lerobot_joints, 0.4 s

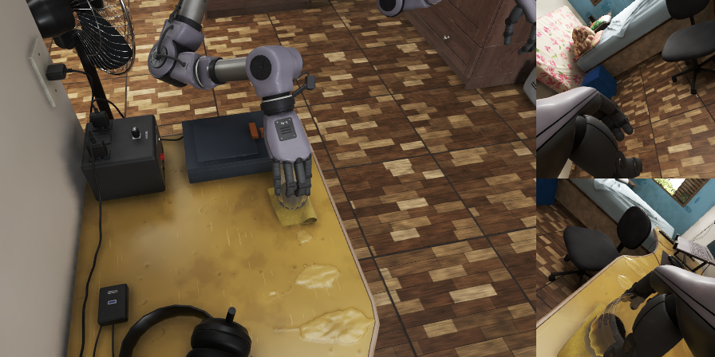R joints 3 45 115 23 -83 42, 481 -484 103, 0 0 -100, 89 -46 0, 66, tips 15 9 125, 24 92 128, 5 88 126, -14 88 122, -37 88 109. L joints 39 -3 93 7 -96 -12, 632 225 152, 0 0 -100, -96 28 0, 32, tips 15 -23 125, 23 -70 125, 5 -70 125, -13 -70 121, -33 -70 110. Torso joints 360. Base. Camera 838 -940 733, -46 49 -74, 73 68 0
{"right_j1.pos": 3.3, "right_j2.pos": 45.1, "right_j3.pos": 115.1, "right_j4.pos": 23.0, "right_j5.pos": -83.5, "right_j6.pos": 42.4, "right_grip.pos": 69, "right_thumb_x.pos": 15.4, "right_thumb_y.pos": 8.6, "right_thumb_z.pos": 124.9, "right_index_x.pos": 24.5, "right_index_y.pos": 91.5, "right_index_z.pos": 128.1, "right_middle_x.pos": 5.0, "right_middle_y.pos": 88.4, "right_middle_z.pos": 125.7, "right_ring_x.pos": -14.5, "right_ring_y.pos": 88.3, "right_ring_z.pos": 121.6, "right_little_x.pos": -36.6, "right_little_y.pos": 87.8, "right_little_z.pos": 109.4, "left_j1.pos": 38.7, "left_j2.pos": -2.8, "left_j3.pos": 92.9, "left_j4.pos": 6.8, "left_j5.pos": -95.6, "left_j6.pos": -12.4, "left_grip.pos": 33, "left_thumb_x.pos": 15.0, "left_thumb_y.pos": -23.4, "left_thumb_z.pos": 124.6, "left_index_x.pos": 22.6, "left_index_y.pos": -70.2, "left_index_z.pos": 125.4, "left_middle_x.pos": 5.0, "left_middle_y.pos": -70.2, "left_middle_z.pos": 125.3, "left_ring_x.pos": -12.9, "left_ring_y.pos": -70.2, "left_ring_z.pos": 121.3, "left_little_x.pos": -32.9, "left_little_y.pos": -70.3, "left_little_z.pos": 109.8, "t1.pos": 360.5, "forward.pos": 0.0, "left.pos": 0.0, "turn_left.pos": 0.0}

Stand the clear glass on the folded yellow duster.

{"right_j1.pos": 3.2, "right_j2.pos": 44.9, "right_j3.pos": 114.9, "right_j4.pos": 23.0, "right_j5.pos": -83.3, "right_j6.pos": 42.3, "right_grip.pos": 53, "right_thumb_x.pos": 17.3, "right_thumb_y.pos": 31.6, "right_thumb_z.pos": 122.6, "right_index_x.pos": 24.5, "right_index_y.pos": 90.1, "right_index_z.pos": 127.2, "right_middle_x.pos": 5.0, "right_middle_y.pos": 78.8, "right_middle_z.pos": 124.6, "right_ring_x.pos": -14.7, "right_ring_y.pos": 88.1, "right_ring_z.pos": 121.6, "right_little_x.pos": -37.1, "right_little_y.pos": 87.9, "right_little_z.pos": 109.8, "left_j1.pos": 38.7, "left_j2.pos": -2.8, "left_j3.pos": 92.8, "left_j4.pos": 6.8, "left_j5.pos": -95.6, "left_j6.pos": -12.4, "left_grip.pos": 33, "left_thumb_x.pos": 15.1, "left_thumb_y.pos": -23.4, "left_thumb_z.pos": 124.6, "left_index_x.pos": 22.5, "left_index_y.pos": -70.2, "left_index_z.pos": 125.4, "left_middle_x.pos": 5.0, "left_middle_y.pos": -70.3, "left_middle_z.pos": 125.3, "left_ring_x.pos": -13.2, "left_ring_y.pos": -70.2, "left_ring_z.pos": 121.3, "left_little_x.pos": -32.9, "left_little_y.pos": -70.5, "left_little_z.pos": 109.8, "t1.pos": 360.6, "forward.pos": 0.0, "left.pos": 0.1, "turn_left.pos": 0.0}
